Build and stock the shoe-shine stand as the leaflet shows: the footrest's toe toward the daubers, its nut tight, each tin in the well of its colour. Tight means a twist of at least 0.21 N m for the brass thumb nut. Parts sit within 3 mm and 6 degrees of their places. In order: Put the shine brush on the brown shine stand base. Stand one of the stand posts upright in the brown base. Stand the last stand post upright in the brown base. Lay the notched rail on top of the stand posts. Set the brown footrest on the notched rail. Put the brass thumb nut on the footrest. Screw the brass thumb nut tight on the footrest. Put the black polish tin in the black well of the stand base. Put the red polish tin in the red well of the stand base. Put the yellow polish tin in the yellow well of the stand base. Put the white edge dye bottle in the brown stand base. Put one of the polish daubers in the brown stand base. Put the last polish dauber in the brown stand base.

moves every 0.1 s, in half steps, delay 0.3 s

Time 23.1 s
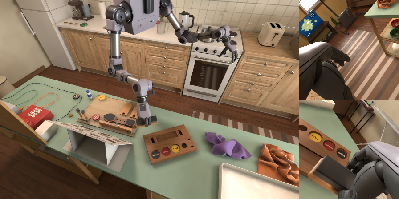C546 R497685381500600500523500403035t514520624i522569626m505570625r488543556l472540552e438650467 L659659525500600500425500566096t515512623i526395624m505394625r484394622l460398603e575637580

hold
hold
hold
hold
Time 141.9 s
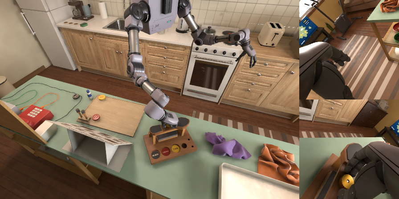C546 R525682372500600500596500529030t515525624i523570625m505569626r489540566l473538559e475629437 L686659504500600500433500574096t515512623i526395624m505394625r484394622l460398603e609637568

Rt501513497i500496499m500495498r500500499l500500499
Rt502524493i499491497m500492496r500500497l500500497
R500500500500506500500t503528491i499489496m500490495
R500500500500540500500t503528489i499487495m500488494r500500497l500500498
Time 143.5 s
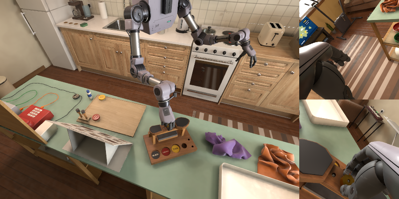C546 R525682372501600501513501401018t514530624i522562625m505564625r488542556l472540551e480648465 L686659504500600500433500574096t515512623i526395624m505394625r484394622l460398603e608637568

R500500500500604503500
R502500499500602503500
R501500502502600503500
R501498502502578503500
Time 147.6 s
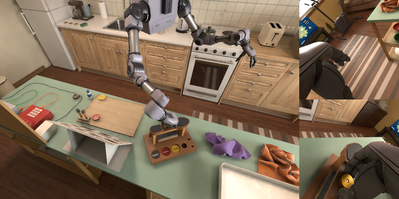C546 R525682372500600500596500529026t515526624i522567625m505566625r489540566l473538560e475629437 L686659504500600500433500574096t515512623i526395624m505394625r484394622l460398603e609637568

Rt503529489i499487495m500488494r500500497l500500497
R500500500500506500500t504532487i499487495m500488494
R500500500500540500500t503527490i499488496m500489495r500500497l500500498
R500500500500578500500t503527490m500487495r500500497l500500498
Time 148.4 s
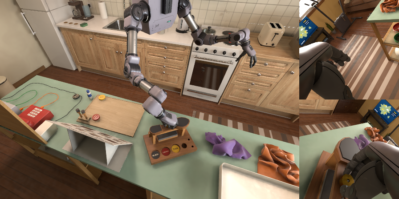C546 R525682372499600501599501484019t514530623i522563625m505564625r489540560l473538555e466636445 L686659504500600500433500574096t515512623i526395624m505394625r484394622l460398603e609637568

R502500499500604500500t505534485i499484494m500483492l500501498
R500500500498604501500t505533485l500501498
R500500500498602501500t505532486i499485494r500501499
R501500502498604501500t505531487i499486495m500484493l500501499
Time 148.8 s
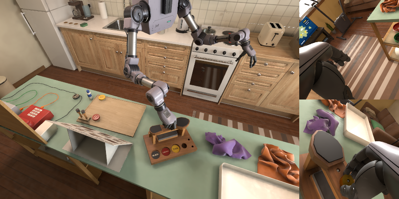C546 R525682372500600501562501422018t514530624i522562625m505564625r488541557l473539553e468645459 L686659504500600500433500574096t515512623i526395624m505394625r484394622l460398603e609637568

R502500499500606503500t505530488m500485493r500501499
R502500499500606503500t505529488l500501499
R500500500500604503500i499486495
R501500502500604503500
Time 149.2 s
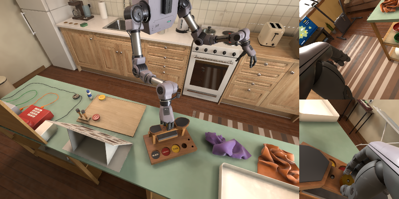C546 R525682372501600501494501400019t514530624i522563625m505564625r488542556l472540551e484648465 L686659504500600500433500574096t515512623i526395624m505394625r484394622l460398603e608637568

R501500502500604503500
R501500502501600502500
R501498502502578503500
R501498502502552503500
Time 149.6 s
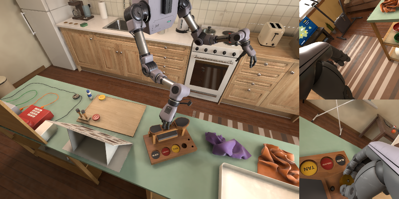C546 R525682372501600500435500424019t515530624i522563625m505564625r488543556l472540551e497643462 L686659504500600500433500574096t515512623i526395624m505394625r484394622l460398603e608637568

R501498502501538502500
R500500500500534500500
R500500500500534500500
R500500500501532502500
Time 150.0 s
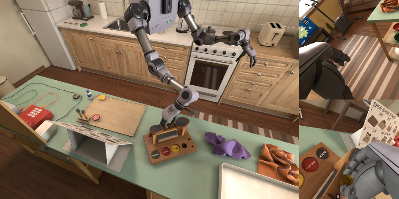C546 R525682372500600500407500464019t515530624i522563625m505563625r488543556l472540551e508633453 L686659504500600500433500574096t515512623i526395624m505394625r484394622l460398603e608637568

R500498503501520502500
R501498502502508499500
hold
R500500500500500500500
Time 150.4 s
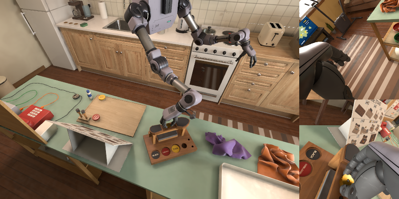C546 R525682372499600500401499486019t515530624i522563625m505563625r488543556l472540551e512626448 L686659504500600500433500574096t515512623i526395624m505394625r484394622l460398603e608637568

R500498500500492500500t503522493i499490497m500489496
R500492500500454500500t501508498i500496499m500496499
R500486500500412500500t499500500i500500499m500501500
R500490503500388500500t499500500i500501500
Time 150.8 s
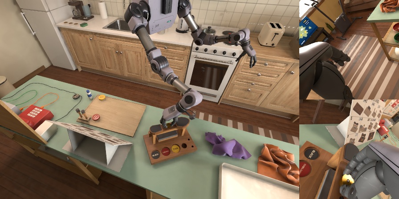C546 R525682372500600500401500486019t515530624i522563625m505564625r488543556l472540551e512626447 L686659504500600500433500574096t515512623i526395624m505394625r484394622l460398603e609637568

R499492498500384500500t499500500
R499498498500384500500t500499499m500501499
R498500501499382498500t500497500i500502500m500503500
R498500501499382498500t500493500i501506500m500507500r500499503l500499502
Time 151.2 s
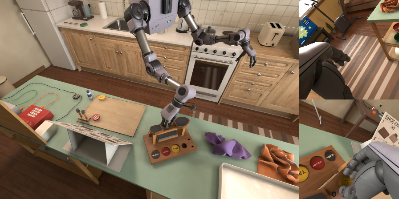C546 R525680372500600501433500426022t515528624i522565625m505565625r488543556l472540551e500641460 L686659504500600500433500574096t515512623i526395624m505394625r484394622l460398603e609637568

R500498500499384498500i501507500r500498506l500499504
R500498500499382498500r500497507l500499505
R500498500500382497500r500499506l500499505
R499498498500382497500r500500504l500499504
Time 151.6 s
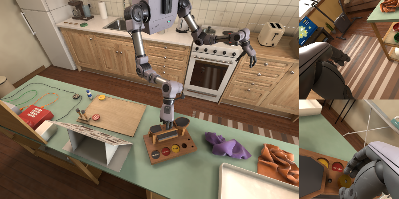C546 R525680372499600501509501400033t515523624i523570625m505571625r488541559l472539553e482648465 L686659504500600500433500574096t515512623i526395624m505394625r484394622l460398603e609637568

R499498498500382497500l500499503
R499498498502382496500
R499498498503382498500r500500501
R500504497502382499500l500500501
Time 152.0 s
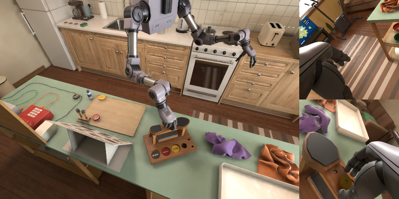C546 R525680372498600500580501440036t515521624i523572625m505572625r489540565l473538558e465643455 L686659504500600500433500574096t515512623i526395624m505394625r484394622l460398603e609637568

R500510497502392496500
R501508502502428496500
hold
hold
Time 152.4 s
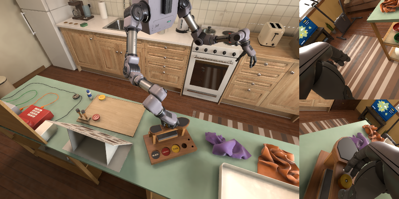C546 R525682372499600500599501516036t515521624i523572625m505572625r489540566l473538559e472632440 L686659504500600500433500574096t515512623i526395624m505394625r484394622l460398603e608637568

hold
Ri500499500m500499500
Rt500504500i500495500m500496500
Rt500508500i499492500m500492500
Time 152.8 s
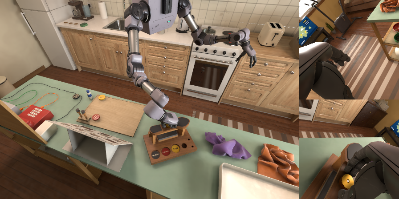C546 R525682372500600500596500529036t515521624i523572625m505572625r489540566l473538560e475629437 L686659504500600500433500574096t515512623i526395624m505394625r484394622l460398603e608637568

Rt500510500i499490500m500490500
Rt500508500i500495500m500496500
Rt500499500i500499500m500501500
Rt502514496i499493498m500494497r500500499l500500499
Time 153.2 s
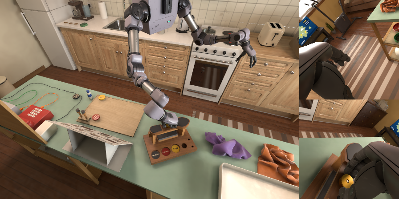C546 R525682372500600500596500529025t515527624i522566625m505566625r489540566l473538560e475629437 L686659504500600500433500574096t515512623i526395624m505394625r484394622l460398603e609637568

Rt503529489i499485495m500486494r500500497l500500497
R502500499500504500500t504533486i499483493m500484493
R502500499500530500500r500500497l500500498
R502500499500558500500t504534485i499482493m500482492r500500497l500500498
R498500501500574500500l500500498
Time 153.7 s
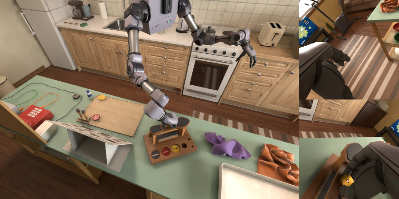C546 R525682372500600500596500529019t515529624i522563625m505564625r489540564l473538558e475629437 L686659504500600500433500574096t515512623i526395624m505394625r484394622l460398603e609637568

R501500502500578500500t505535484i498481493m500481492r500500497l500500498
R501500502499576498500l500500498
R500500500499578498500t505533486i499482494m500482492r500501497l500501498
R500500500500578500500t505531487i499484494m500484492l500501498
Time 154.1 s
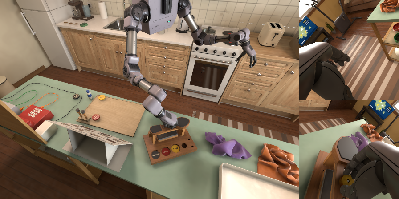C546 R525682372499600500599501488019t514530624i522563625m505564625r489540561l473538555e467635443 L686659504500600500433500574096t515512623i526395624m505394625r484394622l460398603e609637568

R502500499500576500500t505528489i499485495m500485493r500501498l500501498
R502500499498576501500t505526490i499486495m500486494r500501498
R500500500498578501500t504524491i499487496m500487495r500501499l500501499
R501500502500578503500t503523492i499488496m500488495r500501499
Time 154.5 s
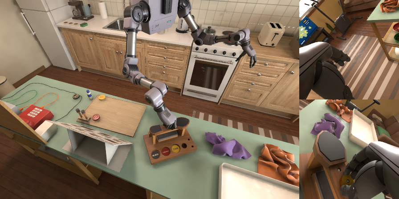C546 R525682372500600501578500438019t514530624i522562625m505564625r488541557l473539553e464642454 L686659504500600500433500574096t515512623i526395624m505394625r484394622l460398603e609637568

R500500500500578503500l500501499
R500500500501578502500t503522493
R500502500501578502500t503522492
R503502500500578503500t503523492
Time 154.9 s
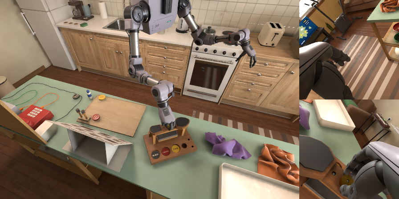C546 R525682372500600500534500406019t515530624i522563625m505564625r488543556l472540551e473647463 L686659504500600500433500574096t515512623i526395624m505394625r484394622l460398603e609637568

R503500500500574503500t503524491
R501500502501556502500t503527490i499486495m500486494
R500500500501538502500i499485495
R500500500501528502500m500485494
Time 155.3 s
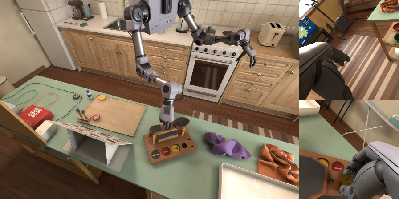C546 R525682372501600500480500402019t515529624i522563625m505564625r488543555l472540551e486647466 L686659504500600500433500574096t515512623i526395624m505394625r484394622l460398603e608637568

R501500502501526502500
R501500502501526502500
R500500500501526502500
R500500500500526500500t504526490i499487495m500486494
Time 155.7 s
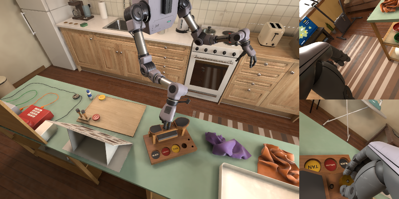C546 R525682372500600500452500413019t514529624i522563625m505564625r488543555l472540551e495644464 L686659504500600500433500574096t515512623i526395624m505394625r484394622l460398603e608637568

R500500500500526500500
R500500500500492500500t503525491m500487494
hold
hold
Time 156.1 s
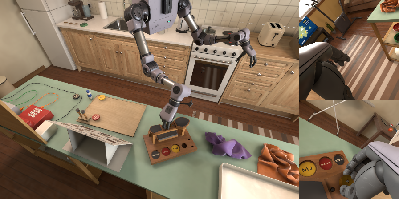C546 R525682372500600500436500423019t515529624i522563625m505563625r488543555l472540551e499642461 L686659504500600500433500574096t515512623i526395624m505394625r484394622l460398603e608637568

hold
hold
Rt503527490i499486495m500486494
Rt501514496i499493498m500493497
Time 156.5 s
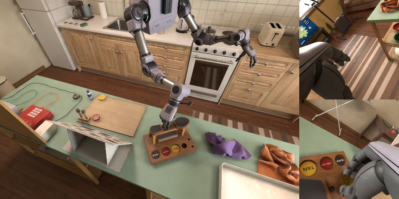C546 R525682372500600500443500418019t515529624i522563625m505563625r488543555l472540551e497643462 L686659504500600500433500574096t515512623i526395624m505394625r484394622l460398603e609637568

Rt499500500i500499500m500499500
Rt500499500i500501500m500501500
hold
Rt500500499i500501500m500501500
Rt500499500m500501500
Rt500496500i500505500m500505500r500500501
Rt500493500i501509499m500508499r500498505l500499504
Rt500495500i501507500m500506500r500497506l501497505
Ri500503500m500502500r500498506l501498506
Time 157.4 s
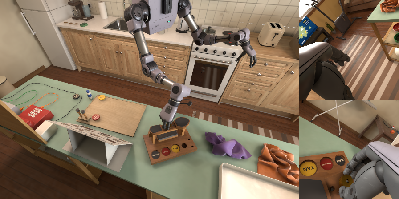C546 R525682372500600500443500418025t515526624i522565626m505566625r488543555l472540551e497643462 L686659504500600500433500574096t515512623i526395624m505394625r484394622l460398603e609637568

Rr500500505l500499505
Rr500500504
R501498502l500500502
hold
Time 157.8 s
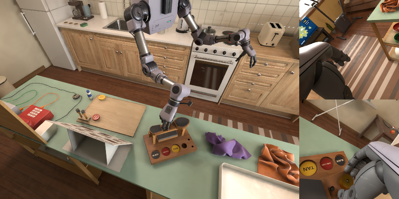C546 R525682372500600500443500418037t515521624i523573625m505573625r489540562l473538556e497643462 L686659504500600500433500574096t515512623i526395624m505394625r484394622l460398603e609637568

hold
hold
Rt500503500i500497500m500497500
Rt500506500i499493500m500493500
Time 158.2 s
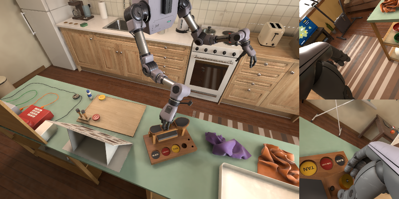C546 R525681372500600500443500418037t515521624i523573625m505572625r489540566l473538559e497643463 L686659504500600500433500574096t515512623i526395624m505394625r484394622l460398603e609637568

Rt500509500i499490500m500491500
Rt500510500m500493500
Rt500505500i500497500m500501500
Rt501512497i499493498m500493497r500500499l500500499
Rt503526489i499485494m500485493r500500497l500500497
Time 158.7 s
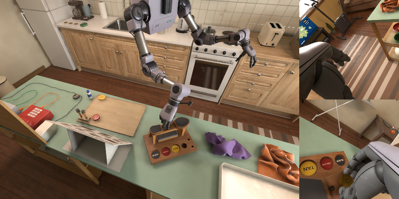C546 R525681372500600500443500418023t515528624i522565626m505565626r489540566l473538559e497643463 L686659504500600500433500574096t515512623i526395624m505394625r484394622l460398603e609637568

Rt504537482i498479491m500480490
Rr500500497l500500498
Rt505537482i498479492m500479490r500500497l500500498
Rl500500498
Rr500500497l500500498
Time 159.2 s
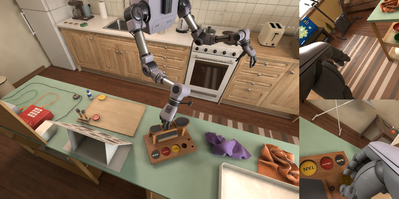C546 R525682372500600500443500418018t515531624i522563625m505564625r489540563l473538557e497643463 L686659504500600500433500574096t515512623i526395624m505394625r484394622l460398603e609637568

hold
Rr500501497l500501498
R498500501502504499500
R498500501502512499500t505536483m500480491l500501498
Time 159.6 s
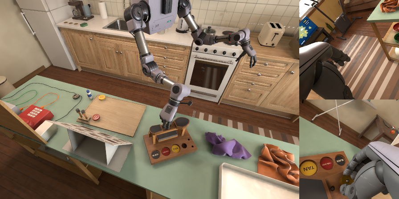C546 R525681372500600500443500418018t515531624i522563625m505564625r489540559l473538554e497643463 L686659504500600500433500574096t515512623i526395624m505394625r484394622l460398603e609637568

R500500500500518500500i498480492r500501499
R500500500501520502500
R500500500501518502500t505535483r500502499l500501499
R498500501500520500500t505534484i498481493m500481491
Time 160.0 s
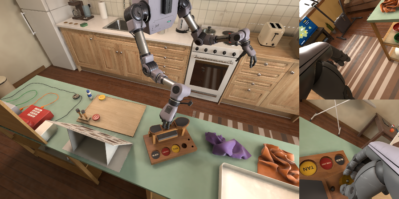C546 R525681372500600500438500421018t515531624i522563625m505564625r488541557l473539552e499642462 L686659504500600500433500574096t515512623i526395624m505394625r484394622l460398603e609637568

R498500501500520500500
R500500500500520500500l500501500
R500500500500518500500t504533485m500481492
R500500500500518500500
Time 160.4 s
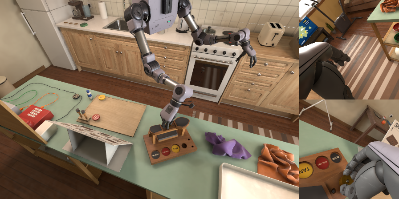C546 R525681372500600500429500429018t515531624i522563625m505564625r488543556l472540551e501641460 L686659504500600500433500574096t515512623i526395624m505394625r484394622l460398603e608637568

R500500500500520500500i499482493m500482492
R500500500500520500500
R498500501500520500500t504532486
R498500501500518500500
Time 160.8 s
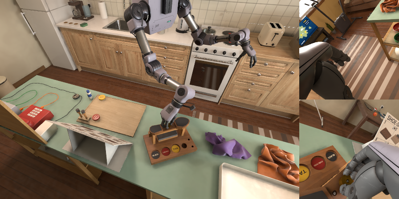C546 R525681372500600500419500441018t515530624i522563625m505564625r488543556l472540551e504638457 L686659504500600500433500574096t515512623i526395624m505394625r484394622l460398603e608637568

R500500500500520500500
R500500500500520500500
R500500500502520499500t504531487i499483494m500483492
R501500502502518499500
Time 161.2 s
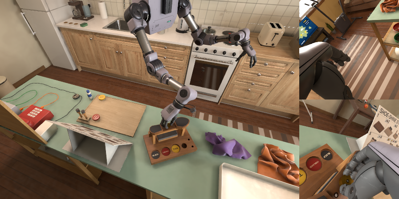C546 R525681372500600500412500453018t515530624i522563625m505564625r488543556l472540551e507635455 L686659504500600500433500574096t515512623i526395624m505394625r484394622l460398603e608637568

R500500500500518500500
R500500503500520500500
R500500500500520500500t503530487
R500500500500520500500
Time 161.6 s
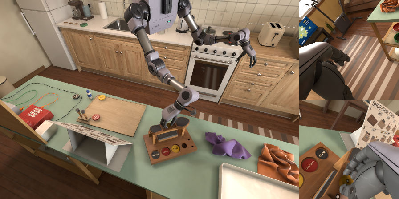C546 R525681372500600500406500465018t515530624i522563625m505564625r488543556l472540551e509632452 L686659504500600500433500574096t515512623i526395624m505394625r484394622l460398603e608637568

R500500500500520500500
R501500502500520500500t503532486
R501500502500514500500
hold
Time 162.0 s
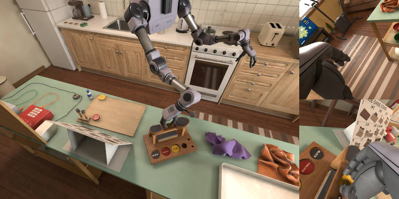C546 R525681372500600500402500479018t515530624i522563625m505564625r488543556l472540551e511628449 L686659504500600500433500574096t515512623i526395624m505394625r484394622l460398603e608637568

hold
R500494500502454499500t503525490i499487495m500486494
R502488499502408499500t501509498i500495499m500495499
R500490503500386500500t499500500i500501500m500501500
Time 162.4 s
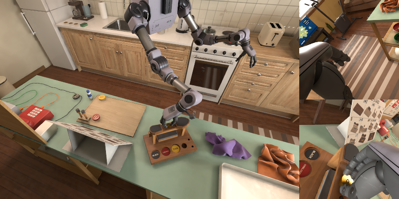C546 R525681372500600500401500487018t515530624i522563625m505564625r488543556l472540551e512626447 L686659504500600500433500574096t515512623i526395624m505394625r484394622l460398603e609637568

R499490498498386501500t499500500
R499494498497384500500t499500500i500501500m500501500
R498500501499382498500t500499500i500501500m500501500
R498500501499382498500t500496500i500504500m500504500r500499502l500499502
